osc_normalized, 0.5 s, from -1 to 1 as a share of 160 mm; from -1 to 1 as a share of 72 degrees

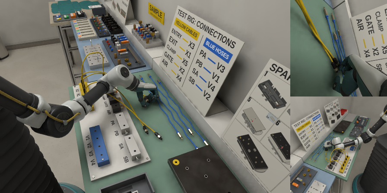R 496 -455 852, -18 -44 -88, 91 -42 2, 8, tips 18 30 106, 18 64 108, 7 43 74, -10 40 66, -21 40 59. Base. Camera -166 -668 1480, 72 27 -64, 35 -94 0

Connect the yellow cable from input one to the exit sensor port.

[-0.034, 0.027, 0.000, 0.066, -0.036, -0.224, 0.83, 0.000, 0.000, 0.000, 0.000, 0.000, 0.000, 0.000, 0.000, 0.000, 0.000, 0.000, 0.000, 0.000, 0.000, 0.000, 0.000, 0.000, 0.000]
